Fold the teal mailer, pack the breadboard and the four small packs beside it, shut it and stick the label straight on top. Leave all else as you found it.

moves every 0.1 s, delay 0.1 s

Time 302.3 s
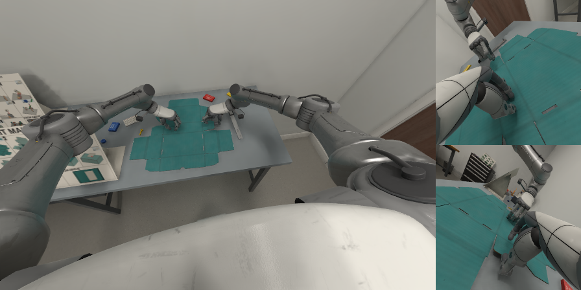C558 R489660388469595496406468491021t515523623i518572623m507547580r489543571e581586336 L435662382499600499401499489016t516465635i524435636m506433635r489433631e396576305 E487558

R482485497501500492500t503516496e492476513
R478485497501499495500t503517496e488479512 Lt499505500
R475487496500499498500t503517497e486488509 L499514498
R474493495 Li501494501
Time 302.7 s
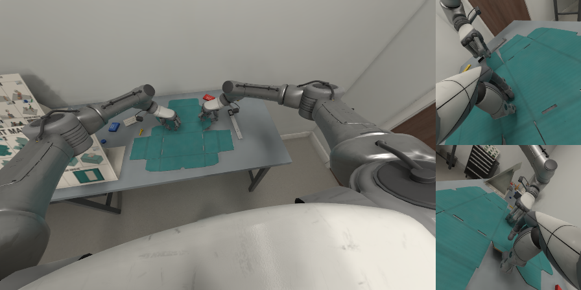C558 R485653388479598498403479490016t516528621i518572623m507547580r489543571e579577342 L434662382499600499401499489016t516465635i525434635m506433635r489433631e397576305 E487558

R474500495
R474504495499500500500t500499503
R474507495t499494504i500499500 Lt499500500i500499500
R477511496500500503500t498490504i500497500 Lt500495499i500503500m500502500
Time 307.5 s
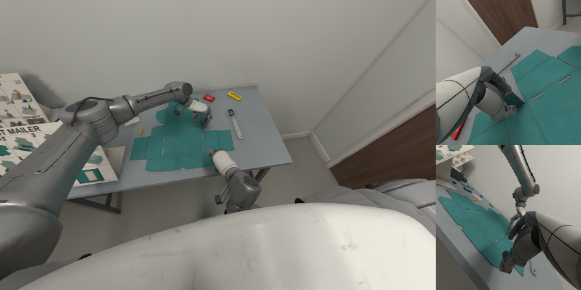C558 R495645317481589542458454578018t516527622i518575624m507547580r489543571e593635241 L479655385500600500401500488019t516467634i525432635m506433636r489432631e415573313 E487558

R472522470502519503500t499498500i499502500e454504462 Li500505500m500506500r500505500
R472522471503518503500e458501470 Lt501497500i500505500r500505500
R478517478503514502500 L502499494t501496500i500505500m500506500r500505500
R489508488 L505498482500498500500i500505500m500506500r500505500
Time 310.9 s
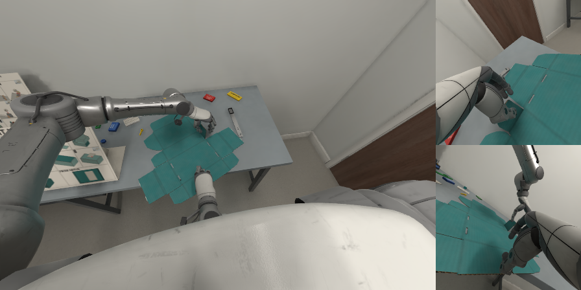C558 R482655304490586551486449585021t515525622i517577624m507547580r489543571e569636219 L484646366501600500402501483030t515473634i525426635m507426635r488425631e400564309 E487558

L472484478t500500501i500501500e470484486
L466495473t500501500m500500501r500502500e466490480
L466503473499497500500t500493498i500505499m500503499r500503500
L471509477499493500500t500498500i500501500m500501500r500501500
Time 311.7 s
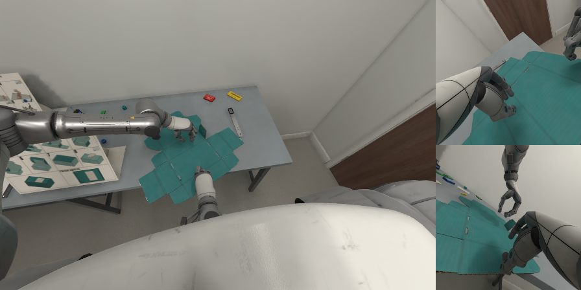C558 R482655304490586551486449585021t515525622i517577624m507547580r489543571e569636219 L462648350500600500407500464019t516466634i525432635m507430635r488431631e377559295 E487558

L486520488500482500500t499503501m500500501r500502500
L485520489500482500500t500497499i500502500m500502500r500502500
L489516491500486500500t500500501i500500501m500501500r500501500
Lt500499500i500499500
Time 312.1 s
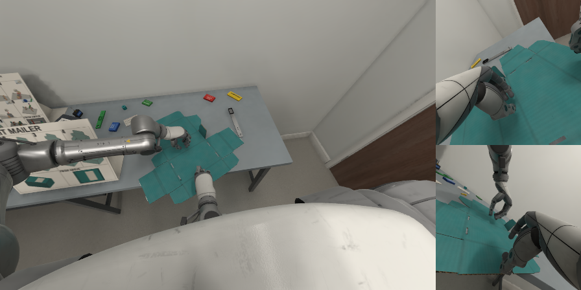C558 R482655305490586551486449585021t515525622i517577624m507547580r489543571e569636220 L455656346501600499419500441012t517462633i525435635m507432635r488433631e371574282 E487558

Lt500493498i499504499m500503499
Lt500499500i500501500m499500500
Lt499503501m500501501
Lm500500501
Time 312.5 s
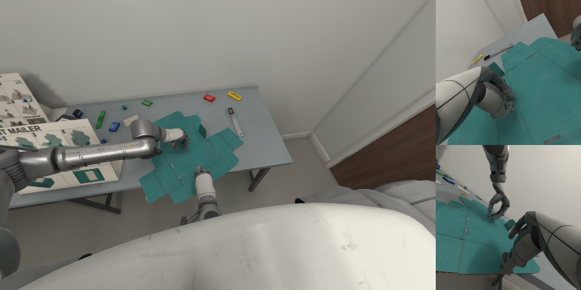C558 R482655305490586551486449585021t515525622i517577624m507547580r489543571e569636220 L455657345501600500421500439009t517460633i524436635m506434635r488434631e370578279 E487558

R502499500500499500500 L501500498501499500500
R509499501500494500500 L502501493501493500500
R517499503500488500500 L503501488500486500500
R522499504500485500500 L504502485500483500500
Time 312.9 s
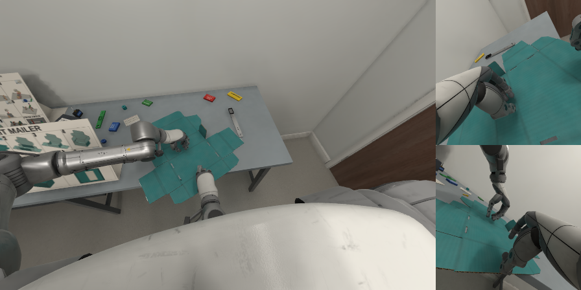C558 R484655305488586550480449584021t515525622i517577624m507547580r489543571e572636220 L455658344501600500426501433013t516464634i525435635m506434636r488433631e370581277 E487558

R522499505500484500500 L505503484500483501500
R522499505500484500500 L505503484500482501500
R521499504500485500500 L504504486501483500500
R520499504500485500500 L503506488501486500500
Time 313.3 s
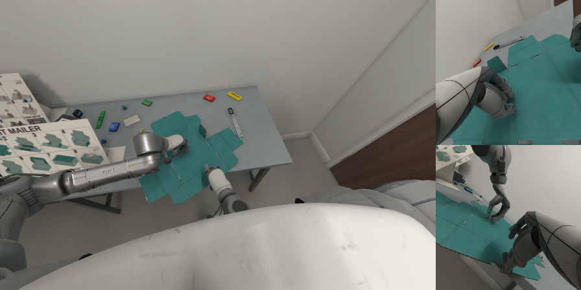C558 R492655307477586545461449577021t515525622i517577624m507547580r489543571e591633228 L456659338500600500445500416014t516464634i525435635m506434636r488433631e371593267 E487558

R519501504500486501500 L502510490501489500500
R512513503502491502500e526489512 L501515494e507514492
R505526501503497502500 L501518497500498501500
R500531499502499501500 L500514498
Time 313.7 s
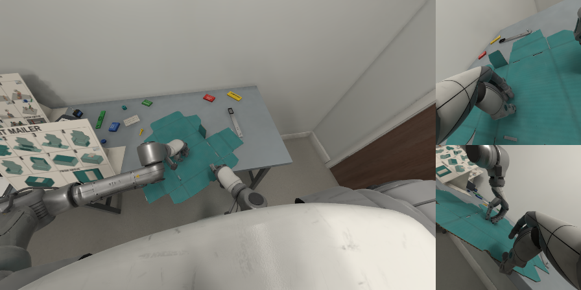C558 R498659309468585543450447569021t515525622i517577624m507547580r489543571e606628237 L456662335501600501456501410015t516465634i525435635m506434636r488433631e373602261 E487558

R497527502 L499515498
R492517511
R488506518
R490496515
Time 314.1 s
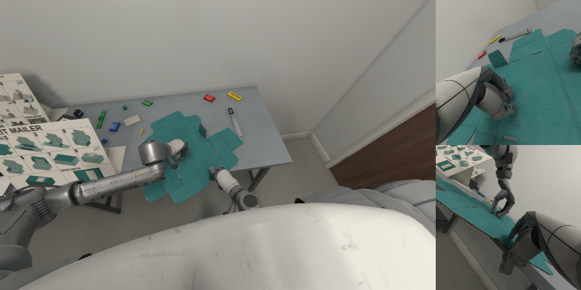C558 R496668312468584544450446568021t515525622i517577624m507547580r489543571e603629235 L456662336500600501456501410014t516465634i525435635m506434635r488433631e374602263 E487558

R495489508i500499500
R498483505497501498500t500501500
R498479506493501495500t500501500i500498500e504501531
R495478508489500493500t500503499i500498499e500502544
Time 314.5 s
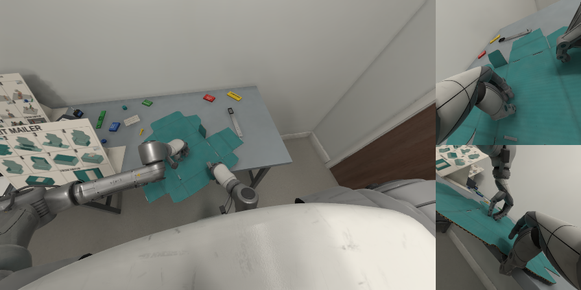C558 R494663316470586541450449570022t515523623i517576624m507547580r489543571e601631241 L456662336500600501456500410014t516465634i525435635m506434635r488433631e374602263 E487558

R492477511487500491500t501509498i501494498m500500498r500500498 Lt500499501i500499501
R489478515486500489500t501516496i502488495m500500497r500500497
R487480519486499489500t502524494i503482493m500500496r500500497
R484483522490499493500t501521494m500500497r500500497
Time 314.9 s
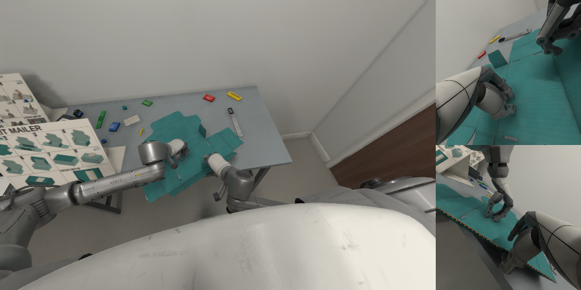C558 R491656320481595525445469577012t516528621i519566620m507547577r489543569e597633260 L456662336500600501456500410014t516465635i525435636m506434636r488433631e374602263 E487558

R481487525t501516496i501492499m500500497r500500497
R481493526500500500500t499494502i498513507m500501505r500500504e479501528
R482500526503500501500t499495503i498511507e484500520 Li501498500
R485507523505500503500e490501508
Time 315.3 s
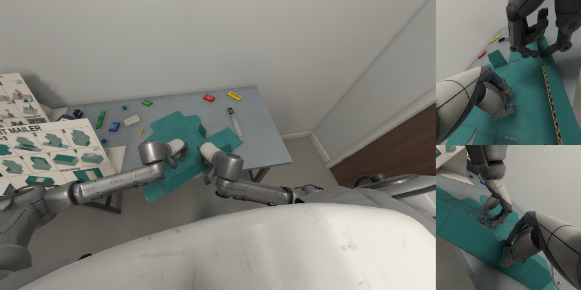C558 R484652329484597520443475578006t517533621i519564622m507547578r489543569e587634275 L457662336500600500456500410014t516464635i525435636m506434636r488433631e374601263 E487558

R489514519506500504500t500499501i500499501m500500501e495502498
R492518515507500505500t500502499i500498499e499503491
R494522512506501505500t501508498i501493497m500500499r500500499e499504488 Li500499500
R495528511t501511499m500500497r500500497
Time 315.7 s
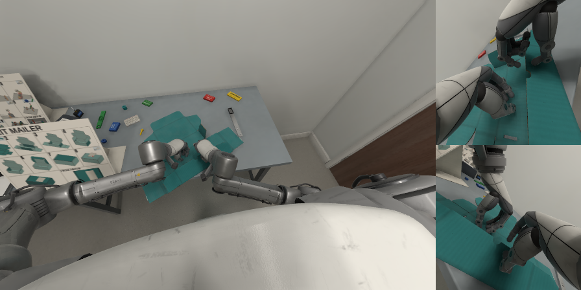C558 R479656336479594527444466576013t516527620i519566624m507547580r489543571e584634277 L456662336499600500457500410013t516464634i525434635m506434636r488433631e374602264 E487558

R494531511502500501500t501511501i501495498m500500497 Lt500501500
R493529510t500508502i500497499m500500497r500501497
Rt500504503i501495498m500500497 Lt499503501
R497503505499500499500t499504503i501493497r500501498 L497503504499500500500t499503501
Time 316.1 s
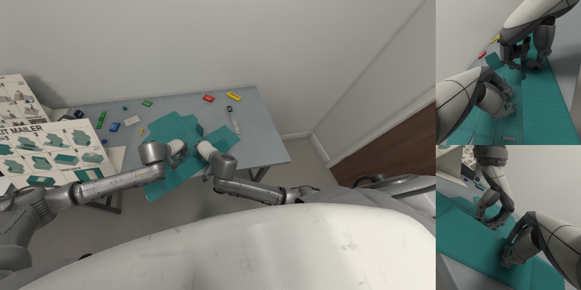C557 R477659338476593530445462574003t518537617i519565623m507547576r489544567e583635276 L455663337499600502457501410012t516462634i525434635m506434635r488433631e372602265 E487558

Rt499504503i501492497 Lt499504501i500499501
Rt499505502i501491497m500500499r500500499
R500505500501501500500t499506501m500500499r500500499
Rt500506501i502490496m500500499 Lt499503501
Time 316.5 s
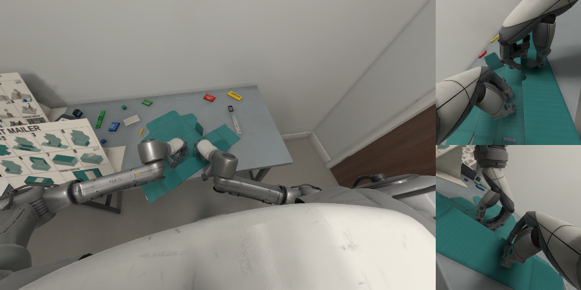C558 R478658337477593528444464574002t518538618i519564622m507547574r489545566e585634275 L456662336499600500457500410013t516464634i525435635m506434636r488433631e374601262 E487558

Rt500507500m500500499r500500499
Rt500507499i502489495m500500499r500500499 Lt499503501
R501500498498500497500t500505500i501491496m500500501r500500501 L500508499
R504492495495498495500t499500502i500498499m500500504r500499504 L500513499
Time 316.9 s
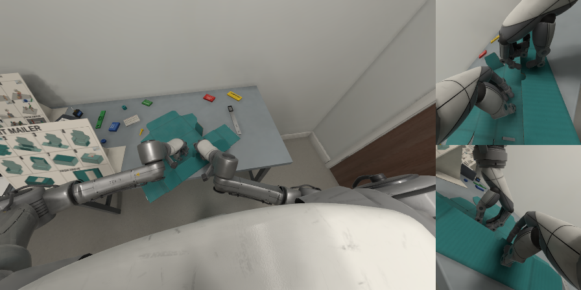C558 R478658337477593529444463574000t518539618i519565623m507547573r489545565e585634275 L456662336499600501457500410014t516464635i525434636m506434636r488433631e374601263 E487558

R509483488493497494500t498490504i499507501m500500506r500499506 L500514498
R513477482493498494500t498487503i499509501m500500506r500499505e508492514 Li500499500
R516473479t498489502i499509501m500500502e509494507 Lt500502500
R518471479t499493501i499503500m500500501
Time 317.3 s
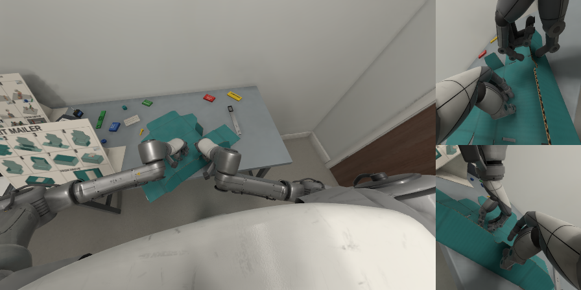C558 R482650331483597520439474575013t516530622i518571623m507547580r489543571e587632280 L456663337499600500457500410014t516465635i525435635m506434636r488433631e374601263 E487558

R513480484t500497500
Rt500501500i500499500 L499514497
R501498499t500503500 Lt500499500i500499500m500501500
Lt500494498i500502499m500502499
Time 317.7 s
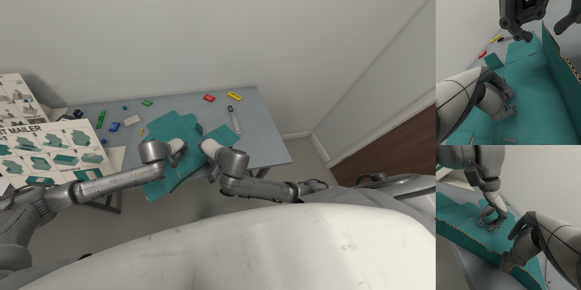C558 R486643326484597520439474575017t516527622i518573623m507547580r489543571e590631280 L456662337499600501456500410015t516466634i525435635m506435635r488433631e374601263 E487558

Lt501491498i500504499m500503499
Lt501489498i499505499
R504499505t500498500i500502500 L502510494500502500500t501487497i499506498m500501499
R514496520t499495500i499505500 L509499485500509500500t501489498i499505499
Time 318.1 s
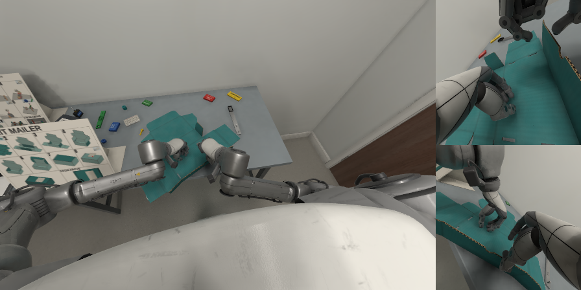C558 R487643327484597520439475575015t516529623i518573623m507547580r489543571e590631280 L456663336499600501456500410011t516464633i524437634m506437634r488433631e374601263 E487558

R525493531t500498500i500502500 L518488477500516499500t500494499m500499500
R534493530501500501500t499496500i499504500 L522484474501519499500t499503501i500498501m500498501
R538496520503500503500t500498500i500502500e540478497 L522489472501520500500t498508502i501495501m500497501r500499500
R538502509505500504500t499495500i499505500 L522494471500520500500t498510502i501494501m500497501
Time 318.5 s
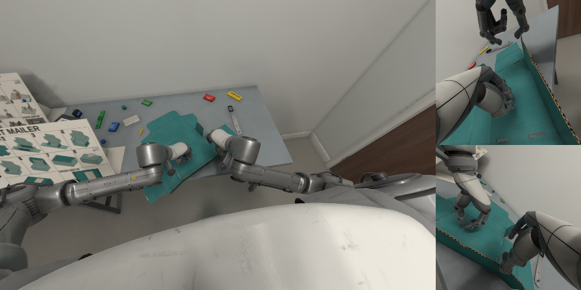C558 R498641337483596520439474575022t515524623i517577624m507547580r489543571e599626283 L463659326500600501438501422004t517457632i524439634m506436634r488433631e372598262 E487558

R537508500505500504500t500498500i500501500 L518496474499518499500
R537512492505500504500t499496500i499504500 L510498485499511499500i500498501
R537513484505500504500t500498500i500501500 Lm500499500
R538516474t499495502i500505502
